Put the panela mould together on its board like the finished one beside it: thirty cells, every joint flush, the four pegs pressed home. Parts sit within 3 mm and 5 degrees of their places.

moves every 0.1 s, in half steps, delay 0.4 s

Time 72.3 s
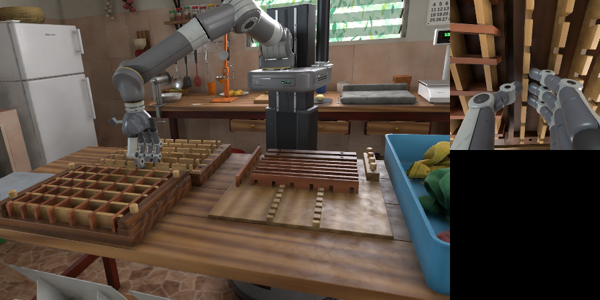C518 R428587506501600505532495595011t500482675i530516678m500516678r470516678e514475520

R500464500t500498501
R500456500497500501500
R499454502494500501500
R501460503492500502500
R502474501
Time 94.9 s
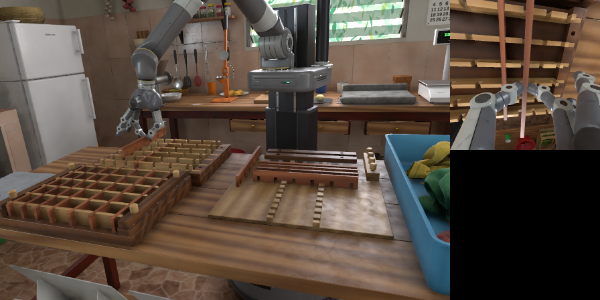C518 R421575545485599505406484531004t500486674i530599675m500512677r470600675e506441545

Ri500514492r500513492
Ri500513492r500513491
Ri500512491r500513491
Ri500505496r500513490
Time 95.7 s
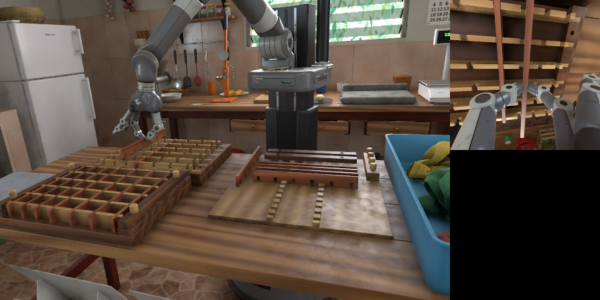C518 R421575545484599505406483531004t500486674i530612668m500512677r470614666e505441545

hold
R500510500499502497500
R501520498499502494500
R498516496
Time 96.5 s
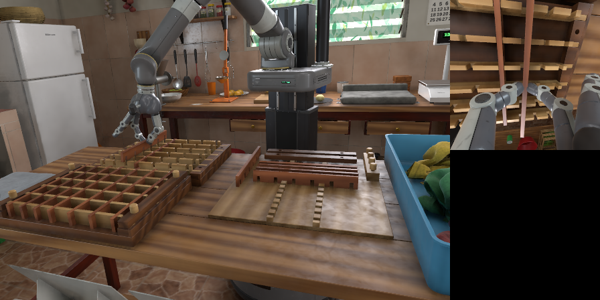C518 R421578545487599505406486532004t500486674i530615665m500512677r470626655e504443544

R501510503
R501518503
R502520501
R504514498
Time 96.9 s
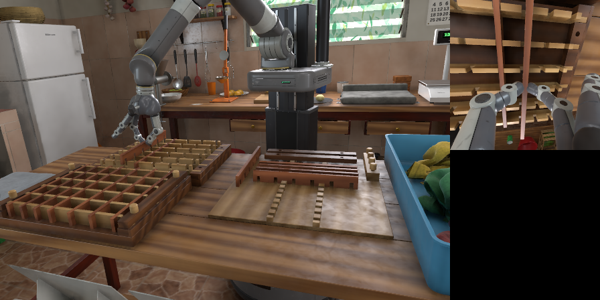C518 R421579544487599505406486532004t500486674i530615665m500512677r470626655e503444544

R507504497
R509504497
R509506497498500499500
R502508501497500491500
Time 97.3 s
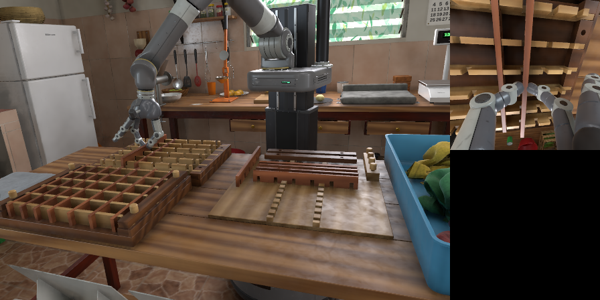C518 R421582544487599505406486532004t500486674i530615665m500512677r470626655e502446544

R496512502495500482500
R494518501494500481500
R494518501493500485500
R498510503496500492500
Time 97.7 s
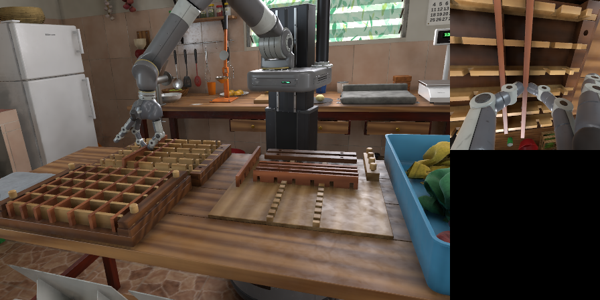C518 R422583544487599504406486532004t500486674i530615665m500513677r470626655e502445544

R499504502
hold
hold
Rt500510496m500482492
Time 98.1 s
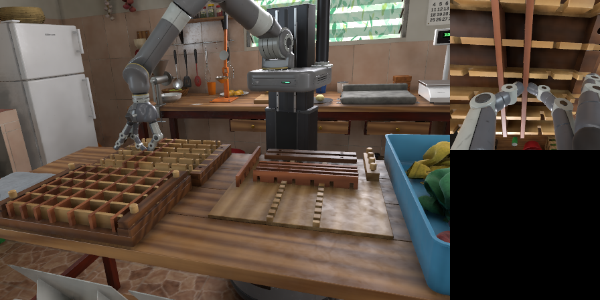C518 R421587544499600500405499532004t500486674i530615665m500513677r470626655e494449547

Rt500501500i500501500m500499500
Rt500499500m500501500
Rt500497500m500502500
Ri500500501
Ri500498502
R500488500i500499501
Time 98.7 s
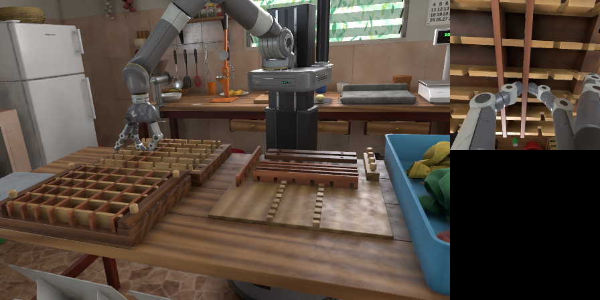C518 R421587544500600500405500532005t500485675i530616665m500513678r470626655e493450548

R500470500
R507454497500498500500
R519444494501494498500i500504497m500501500
R548452482501484498500t500499500i500507495m500502500r500499501
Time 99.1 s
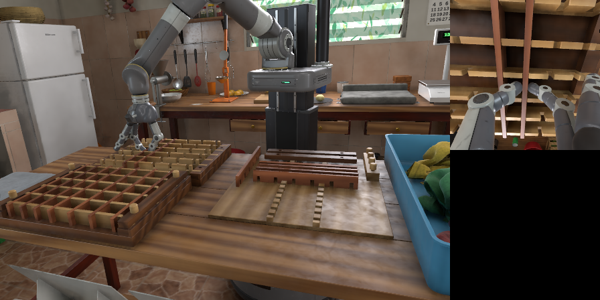C518 R421587544500600500405500532010t500483675i530614666m500515678r470626655e493450548

R584474470500472500500t500498501i500506495
R608490460502466501500i500506495m500502500
R614494457503464499500t500498501i500505495r500499501
R613496459501464498500
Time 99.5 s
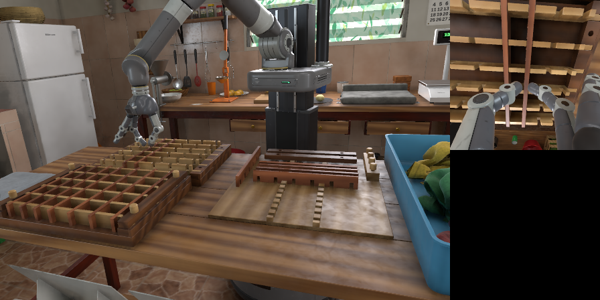C518 R423578544500600500405500530010t500483675i530615665m500515678r470626655e498444549

R613496459501464498500i500503497e562464499
R613496459501462498500i500505496e562468499
R614498457501462498500e558472504
R613498459499464497500e557476505
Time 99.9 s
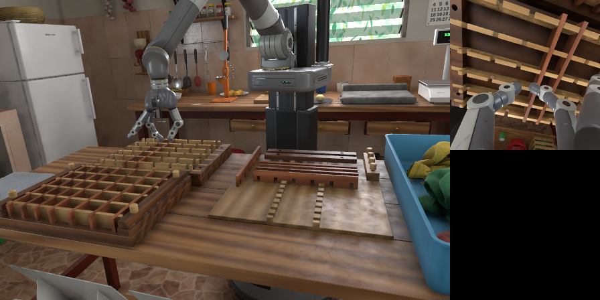C518 R444574536499600500400499507014t500481675i530622660m500518678r470626656e511433549

R612498460499464497500i500501499e555478504
R613500459501464498500e553482505
R614500457500464500500e554484503
R613500459500464500500
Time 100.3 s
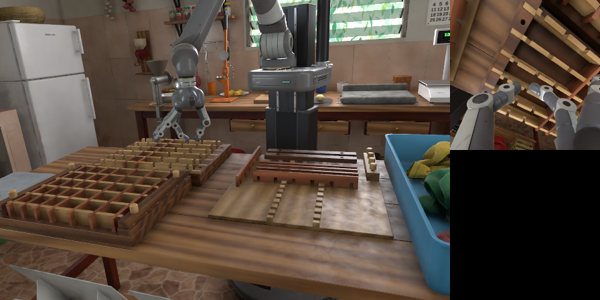C518 R470573527499600500402499478015t500480676i530624658m500518678r470625657e525425550

R613500459501464498500
R613502459501464498500
R613504459501464498500
R613504459499462497500
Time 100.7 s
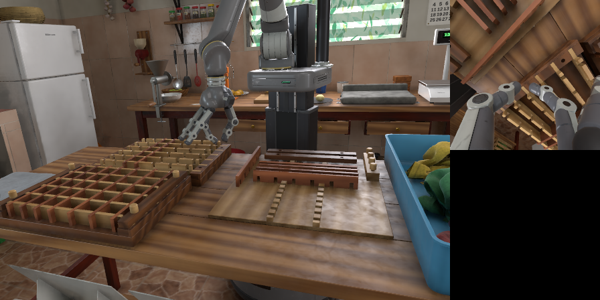C518 R495573518499600500412499452015t500480676i530625657m500518678r470625657e537421551

R613504459498462499500
R613502459498464499500
R613502459500464500500
R606512461500466500500
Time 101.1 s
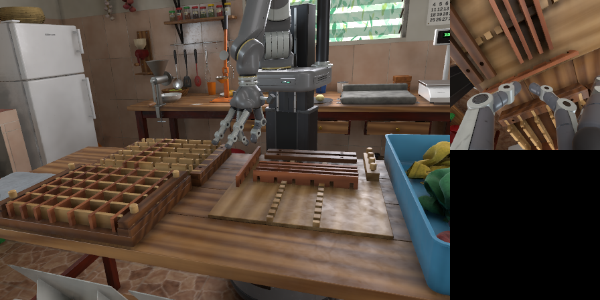C518 R520574509499600500429500429015t500480676i530625657m500518678r470625657e549419550

R596528466501470498500
R567538476499478497500
R532544488498490499500
R507536497
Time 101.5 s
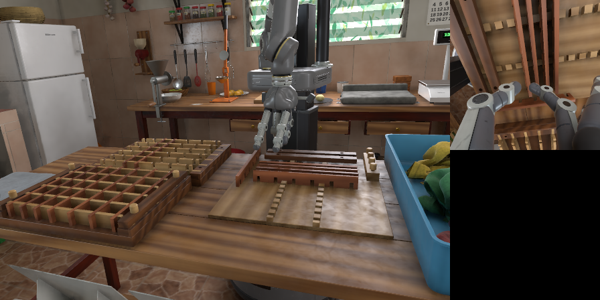C518 R545574500499600500452500412015t500480676i530625657m500518678r470625657e560421549

R498518499498500499500
hold
R499498502
hold
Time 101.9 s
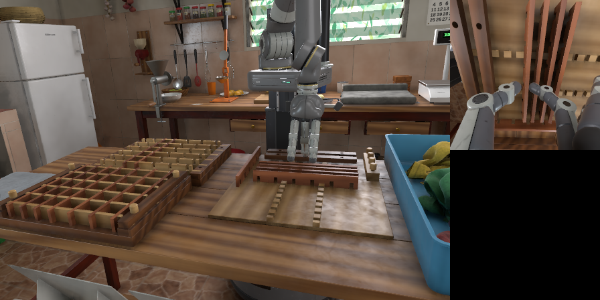C518 R560582495499600500467500405015t500480676i530625657m500518678r470625657e567427543

hold
R497520501
R497536501
R501534503
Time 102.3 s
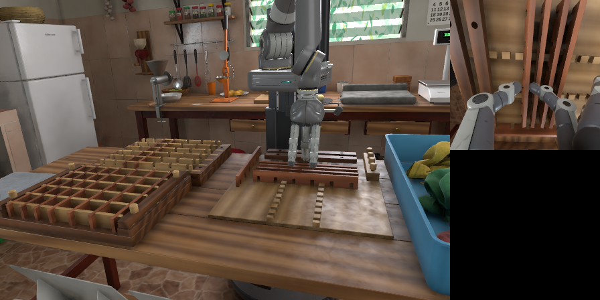C518 R560584494500600500468500405015t500480676i530625657m500518678r470625657e566428541

R502520504
R501508506m500502501
R499504502
Rm500503502
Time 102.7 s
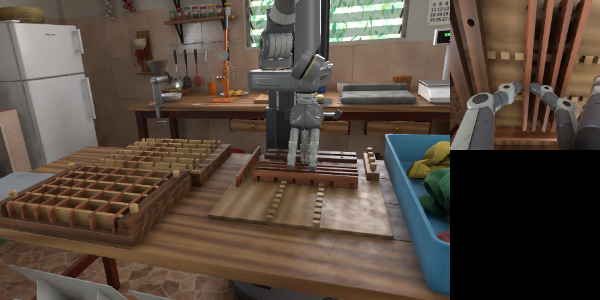C518 R560588495500600500468500405015t500480676i530625657m500518678r470625657e566430538

hold
Rt500504500m500499501
Rm500497501
Rt500505500m500501500
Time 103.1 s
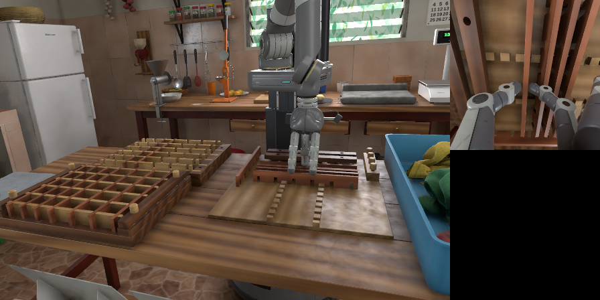C518 R561591495500600499468499405012t500480676i530625657m500516677r470625657e566432537

Rt500500501m500501500
Rt500508497i500497502m500488495r500498502
R498502499t500516492i500494505m500474488r500494505
Rt500522488i500493506m500466481r500491508
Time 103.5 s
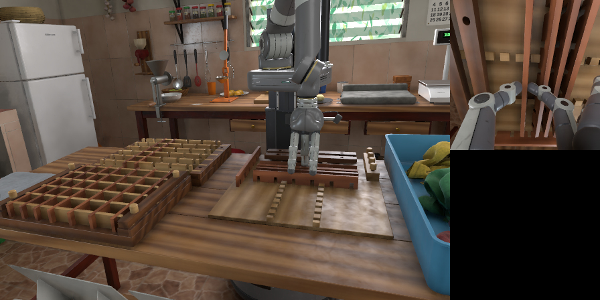C518 R560591495500600499468499405008t500483676i530625657m500514678r470625657e566432537

Rt500521489i500492506m500468482r500492507
R499496502t500521489i500492506m500467482r500492506
R499480502t500521490i500492506r500492506
R501462503i500492505r500494504
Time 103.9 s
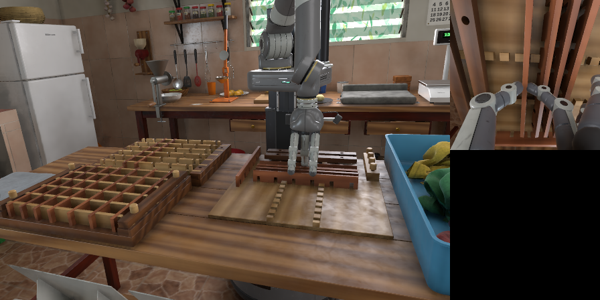C518 R560591495500600499468499405005t500485675i530621660m500512677r470621660e566432537

R502446501i500492505
R496436502i500492505
R474432509500506500500i500492505
R449434518500516500500
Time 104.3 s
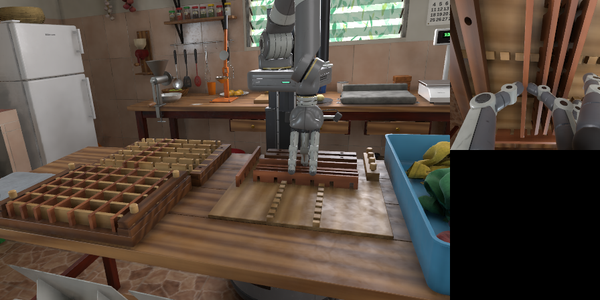C518 R560588495500600499468499405004t500486675i530611668m500512677r470609669e566431538

R418456531500526500500
R394484539499532502500e467484523
R384498542499534502500e462490513
R384496542498534503500
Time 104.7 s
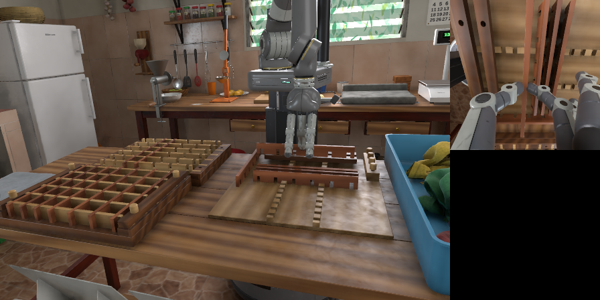C518 R557574497500600499464499407004t500486675i530601674m500512677r470604673e565422548

R383496543498534503500
R386496543498534503500
R384496542498536503500
R384496542498536503500
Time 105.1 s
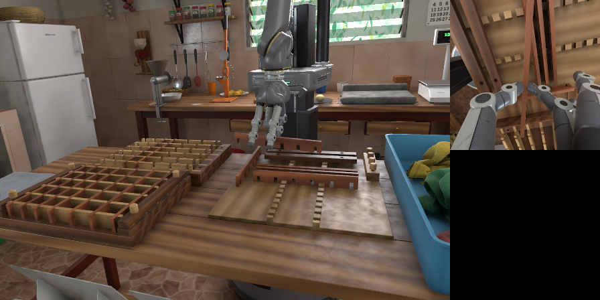C518 R534570505499600497443497418004t500486675i530599675m500512677r470604673e557417554

R384498542498534503500
R384500542499534504500
R384500542498534506500
R386500543498534506500
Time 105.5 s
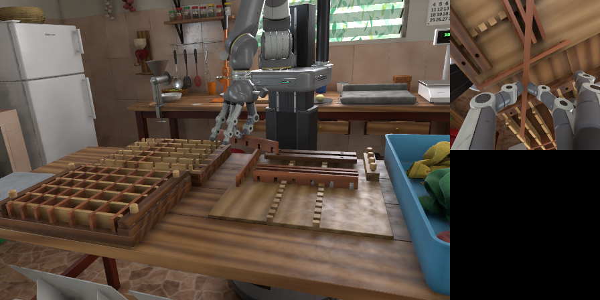C518 R508569514496600496423495437004t500486675i530599675m500512677r470604673e546416556

R384500542499534504500
R384500542499536504500
R385502540499536504500e455526484
R386502543499534504500e452530482
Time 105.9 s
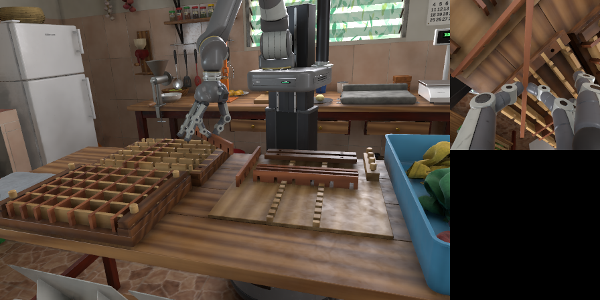C518 R482569523493600496409492459004t500486675i530599675m500512677r470604673e535418556

R384502542499534504500
R384502542498534506500
R384504542500534507500
R387504541501534506500
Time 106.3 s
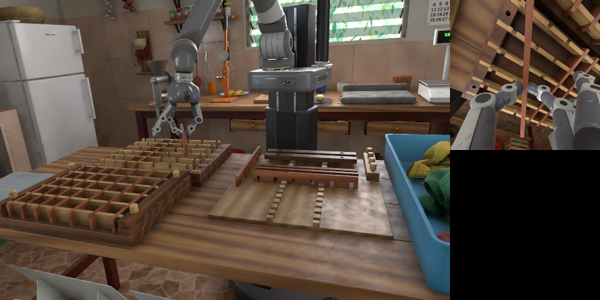C518 R456570532490599498402489485004t500486675i530599675m500512677r470604673e524423553

R388504540501534506500
R396506538501532506500
R428518528499522504500
R461528514501510503500
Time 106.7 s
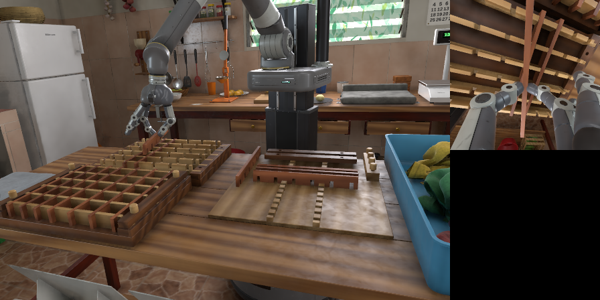C518 R430570542486599502402486511004t500486675i530599675m500512677r470604673e512432550

R485520504501504503500
hold
hold
R503500499
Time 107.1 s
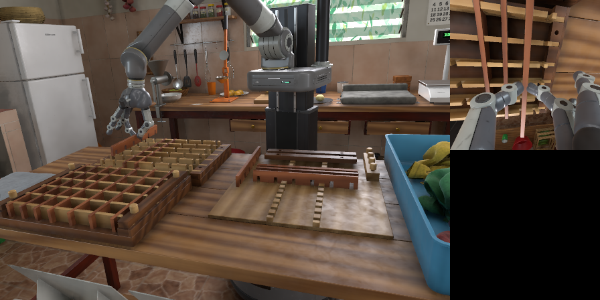C518 R411574549485599505406484531004t500486675i530599675m500512677r470604673e500443547

hold
Rt500520490i500511493r500506496
Ri500514492
Ri500513491
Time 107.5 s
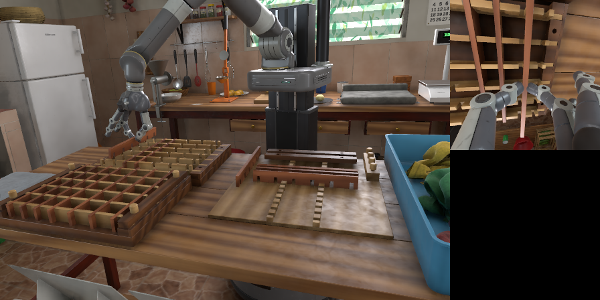C518 R410575549484599506407483532004t500486675i530599675m500512677r470604673e498445547

Ri500513491r500505496
Ri500510492r500505496
Ri500510491
Ri500505496
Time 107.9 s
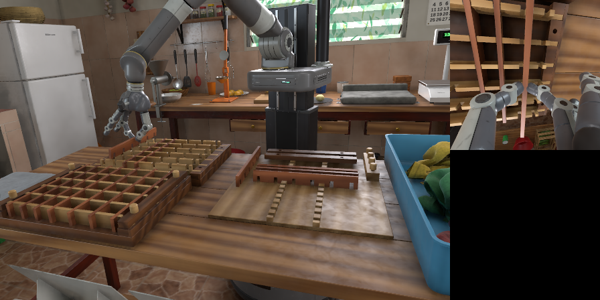C518 R410575549484599506407483531004t500486675i530610669m500512677r470606672e498445547

Rr500506496
hold
hold
R500510500498500499500
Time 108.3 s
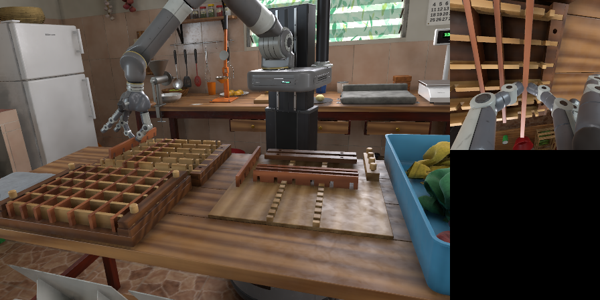C518 R410575549484599506407483531004t500486675i530619662m500512677r470605672e498445547

R501518498498500496500
R499514497
R497504493
R497504491
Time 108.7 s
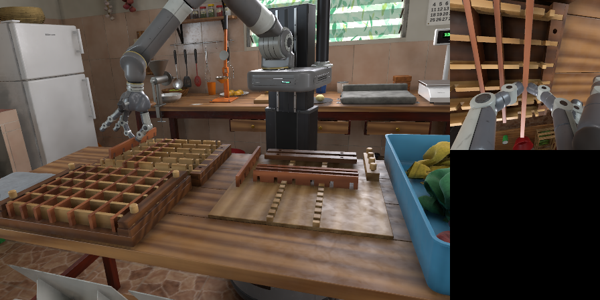C518 R410576549484599505407483531004t500486675i530624657m500512677r470608670e498445547

R497502493
R499506497
R502512501
R502520501
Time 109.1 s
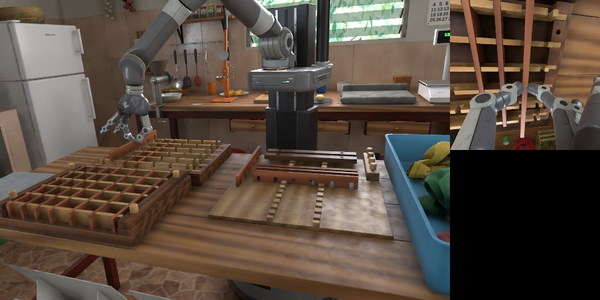C518 R410578548486599505406485532004t500486675i530624657m500512677r470609670e496447547

R499524502
R503514499
R508504498
R511502495
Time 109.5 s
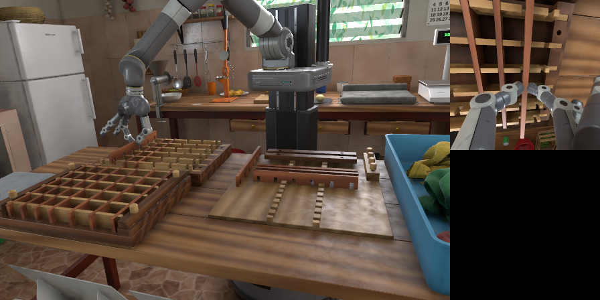C518 R410580548486599505406485532004t500486674i530624657m500513677r470609670e496448547

R508504496498500499500
R501508498496500492500
R496512502492500483500
R493518503494500481500
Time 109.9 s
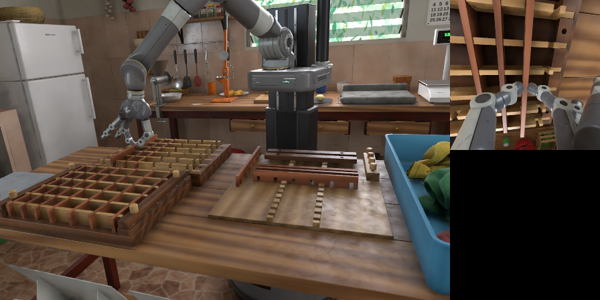C518 R411583548486599505406485532004t500486674i530624657m500513677r470609670e495449546

R496520502496500485500
R497512501497500491500
hold
R500500500
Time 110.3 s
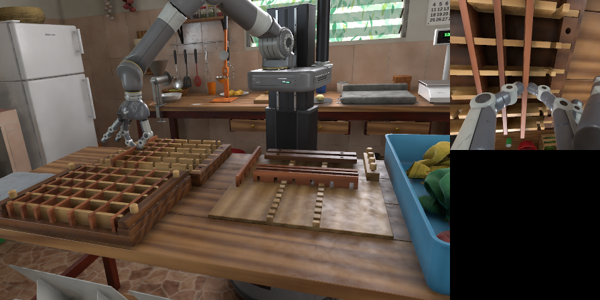C518 R411584548494600501406494532004t500486674i530624657m500513677r470609670e492451549

hold
Rt500515493i500501499m500474487r500504497
Rt500505498m500491497r500501499
Rt500499500i500500501m500501500r500501500
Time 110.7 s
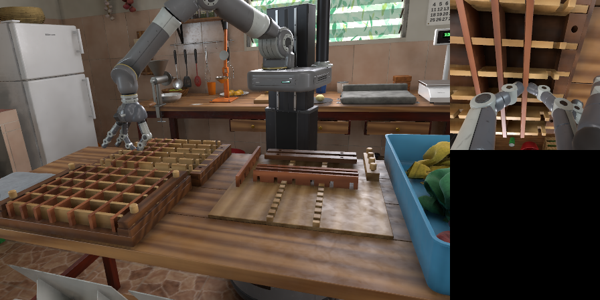C518 R410587548499600500405499532004t500486674i530624657m500513677r470609670e487455551

Rt500498500m500502500
Rt500498500i500499501m500502500r500501499
hold
R500498500r500498502
R500480500
R501462498500498500500r500499501
R513448495500494500500m500501500r500503498
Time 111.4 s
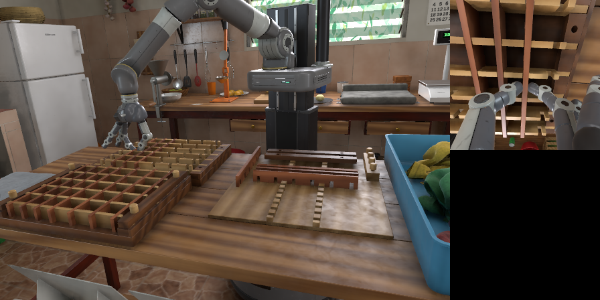C518 R410587548499600500405499532009t500484675i530622659m500515678r470608670e487455551

R531446487500490500500t500499500r500510493
R564462474500482500500t500498501m500502500r500507495
R595484461500472500500t500497501r500512490e563450485
R609494454501466498500r500509492e566454485
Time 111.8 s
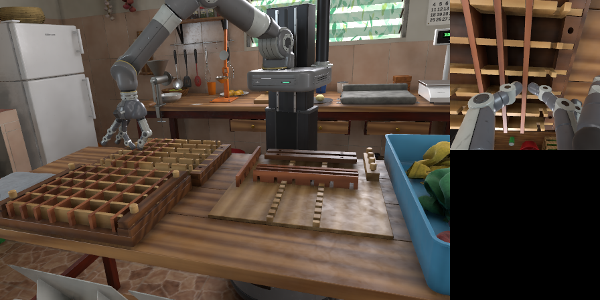C518 R410583548499600500405499532010t500483675i530624657m500516678r470607671e488452551

R612496453503466499500r500509492
R611496455501466498500
R611496455501468498500
R609498454501468498500r500506495
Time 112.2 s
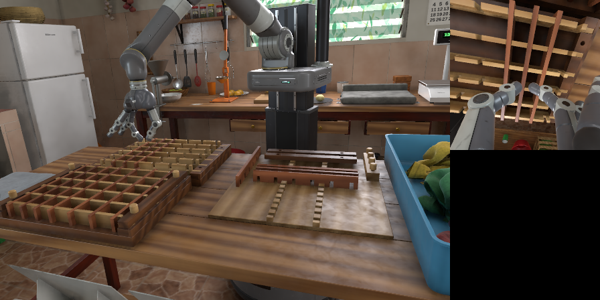C518 R424574542499600499402499518013t500482675i530624657m500517678r470615665e499441550

R610498452501466498500r500503497
R609498454501466498500r500505496
R611498455501466498500
R611500455501466498500
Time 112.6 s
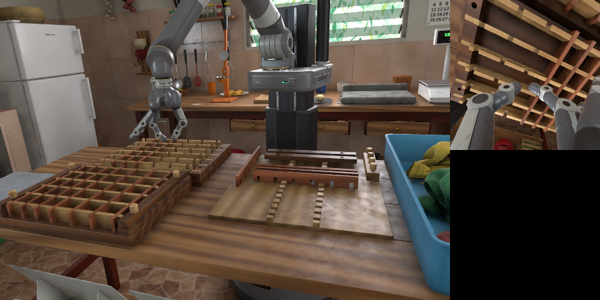C518 R448573532498600499400498492014t500480676i530624657m500518678r470619662e513431550

R609500454501468498500
R609500454501468498500
R612500453499466497500
R611502455499466497500
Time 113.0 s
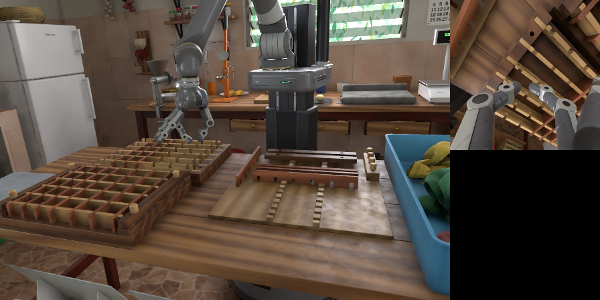C518 R473573522499600499406499466015t500480676i530624657m500518678r470624658e526425550

R609502454500466500500
R609502454500466500500
R612502453501468498500
R609504454501468498500
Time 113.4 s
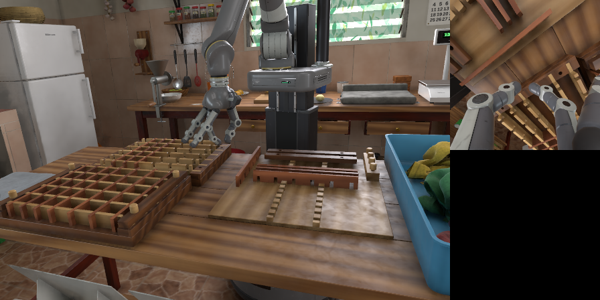C518 R497573512499600500418499443015t500480676i530624657m500518678r470625657e538422550

R609504454498466499500e554508489
R609504454498466499500e554510489
R608506455500468500500e548512487
R598518460500470500500e539520478
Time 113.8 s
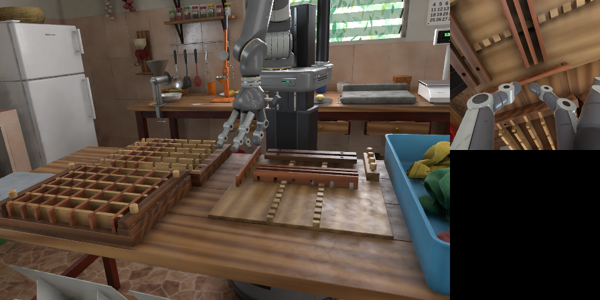C518 R522574502500600500435500424015t500480676i530624657m500518678r470625657e549421548

R581532466500476500500e532528471
R548542480499486497500e518530466
R517542492499494497500e503526471
R502526501
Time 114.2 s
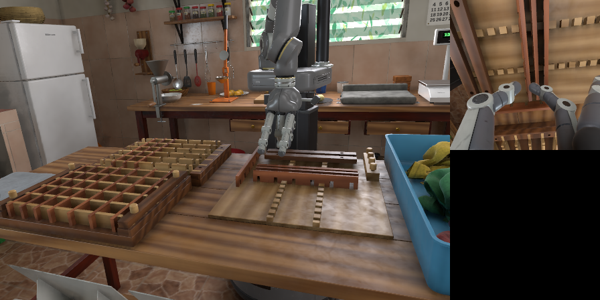C518 R546575492499600500456500410015t500480676i530624657m500518678r470625657e561424545

R497508501
hold
hold
hold
